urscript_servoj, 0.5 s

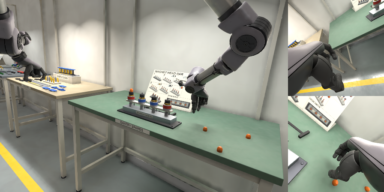R joints -36 40 94 -8 -45 88, 254 -570 962, 0 0 -100, 57 -82 0, 36, tips 15 21 125, 23 72 125, 5 72 125, -11 40 66, -27 38 59. L joints 32 6 67 32 -73 -47, 627 249 1066, 0 0 -100, -74 68 0, 26, tips 16 -18 109, 23 -75 110, 5 -43 74, -11 -40 66, -27 -38 59. Torso joints 717. Base. Camera -463 45 1235, 90 -38 -23, -38 -93 5
servoj([-0.6298, 0.6977, 1.6359, -0.1335, -0.7890, 1.5338]) # right
rq_move(159) # right
set_thumb([0.015, 0.021, 0.125]) # right
set_index([0.023, 0.072, 0.125]) # right
set_middle([0.005, 0.072, 0.125]) # right
set_ring([-0.011, 0.040, 0.066]) # right
set_little([-0.027, 0.038, 0.059]) # right
servoj([0.5633, 0.1065, 1.1732, 0.5555, -1.2778, -0.8164]) # left
rq_move(185) # left
set_thumb([0.016, -0.018, 0.109]) # left
set_index([0.023, -0.075, 0.110]) # left
set_middle([0.005, -0.043, 0.074]) # left
set_ring([-0.011, -0.040, 0.066]) # left
set_little([-0.027, -0.038, 0.059]) # left
set_torso([0.717])
set_base([0.000, 0.000, 0.0000])

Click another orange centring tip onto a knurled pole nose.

servoj([-0.7020, 0.6755, 1.4587, -0.2561, -0.6153, 1.7321]) # right
set_ring([-0.012, 0.040, 0.065]) # right
set_little([-0.027, 0.037, 0.059]) # right
servoj([0.5635, 0.1063, 1.1731, 0.5544, -1.2773, -0.8166]) # left
set_index([0.024, -0.075, 0.110]) # left
set_middle([0.005, -0.043, 0.073]) # left
set_ring([-0.012, -0.040, 0.065]) # left
set_base([0.000, 0.000, -0.0001])
